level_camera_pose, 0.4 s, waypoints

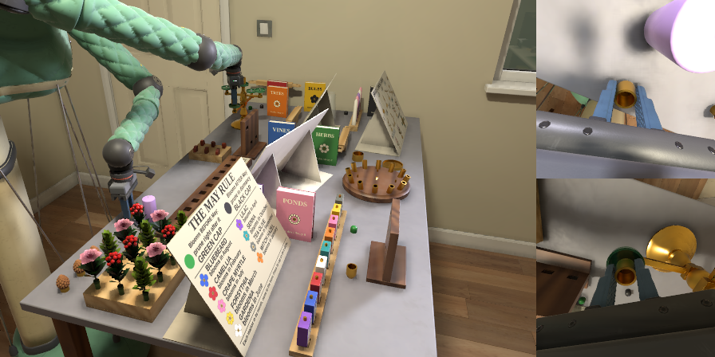R -155 583 1862, 0 100 0, -20 0 98, 26. L -449 727 1137, 0 100 0, -4 0 -100, 27. Base. Camera 750, 0 47 88, 100 0 0
R461646716500600500480500598026 L388682534500600500496500400027 B500500500

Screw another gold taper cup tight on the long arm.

R461646715500600500536500593017 L388682534499600500497500400017
